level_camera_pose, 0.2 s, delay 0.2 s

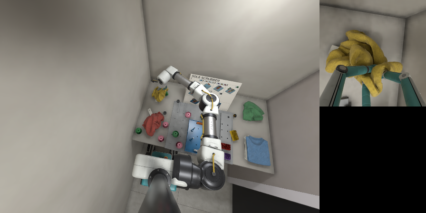R 10 1027 641, -6 95 31, 64 -20 74, 22, tips 0 10 195, -22 10 189, -3 -18 193. Base. Camera 1920, 0 92 40, 100 0 0
R502757410494595531564480574022t500500500i500500500m500500500 B500500500

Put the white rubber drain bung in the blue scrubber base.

R503763413494595531564480574046t500517491i496475493m530503488
